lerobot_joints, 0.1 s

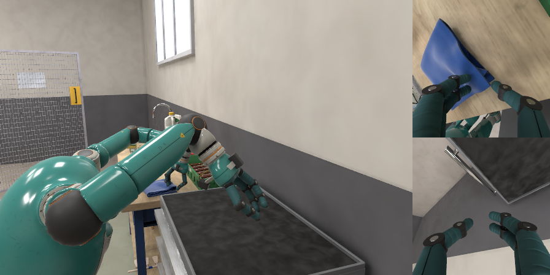R joints 132 109 -81 109 81 -91 -25, 495 -486 1175, 55 -32 -77, 60 79 9, 27, tips 0 -23 145, 12 22 146, -12 22 146. L joints 110 80 -89 94 -79 102 -2, 461 380 938, -29 24 -93, 73 -58 -38, 35, tips 0 27 145, 12 -26 146, -12 -25 147. Torso joints 423. Camera 203 -1064 1469, 28 94 -19, 96 -29 -2
{"right_j1.pos": 131.8, "right_j2.pos": 108.6, "right_j3.pos": -80.9, "right_j4.pos": 109.1, "right_j5.pos": 81.1, "right_j6.pos": -90.8, "right_j7.pos": -24.5, "right_grip.pos": 22, "right_thumb_x.pos": 0.0, "right_thumb_y.pos": -23.0, "right_thumb_z.pos": 145.4, "right_index_x.pos": 11.5, "right_index_y.pos": 21.6, "right_index_z.pos": 146.4, "right_middle_x.pos": -11.5, "right_middle_y.pos": 21.6, "right_middle_z.pos": 146.4, "left_j1.pos": 109.5, "left_j2.pos": 79.6, "left_j3.pos": -89.1, "left_j4.pos": 94.2, "left_j5.pos": -78.7, "left_j6.pos": 102.5, "left_j7.pos": -1.6, "left_grip.pos": 28, "left_thumb_x.pos": 0.0, "left_thumb_y.pos": 26.6, "left_thumb_z.pos": 145.2, "left_index_x.pos": 11.5, "left_index_y.pos": -26.1, "left_index_z.pos": 146.4, "left_middle_x.pos": -11.5, "left_middle_y.pos": -25.4, "left_middle_z.pos": 146.6, "t1.pos": 423.0}

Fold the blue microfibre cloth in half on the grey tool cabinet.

{"right_j1.pos": 131.8, "right_j2.pos": 108.6, "right_j3.pos": -80.9, "right_j4.pos": 109.1, "right_j5.pos": 81.1, "right_j6.pos": -90.8, "right_j7.pos": -24.6, "right_grip.pos": 22, "right_thumb_x.pos": 0.0, "right_thumb_y.pos": -22.7, "right_thumb_z.pos": 145.5, "right_index_x.pos": 11.5, "right_index_y.pos": 21.9, "right_index_z.pos": 146.5, "right_middle_x.pos": -11.5, "right_middle_y.pos": 21.9, "right_middle_z.pos": 146.5, "left_j1.pos": 109.4, "left_j2.pos": 80.0, "left_j3.pos": -89.1, "left_j4.pos": 94.7, "left_j5.pos": -78.7, "left_j6.pos": 102.4, "left_j7.pos": -1.7, "left_grip.pos": 22, "left_thumb_x.pos": 0.0, "left_thumb_y.pos": 22.7, "left_thumb_z.pos": 145.2, "left_index_x.pos": 11.5, "left_index_y.pos": -21.6, "left_index_z.pos": 146.4, "left_middle_x.pos": -11.5, "left_middle_y.pos": -20.5, "left_middle_z.pos": 146.6, "t1.pos": 423.0}
